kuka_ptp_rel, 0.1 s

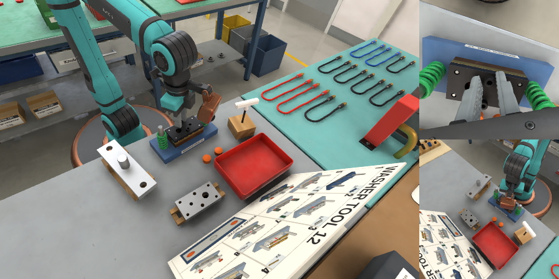R joints -19 -17 120 1 77 -16, 452 135 75, 0 2 -100, -57 82 1, 20. Camera 892 -63 575, -51 37 -77, 52 85 6

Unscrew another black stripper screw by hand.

PTP_REL {A1 -0.06, A2 0.02, A3 -0.01, A4 -0.02, A5 -0.03, A6 6.52}
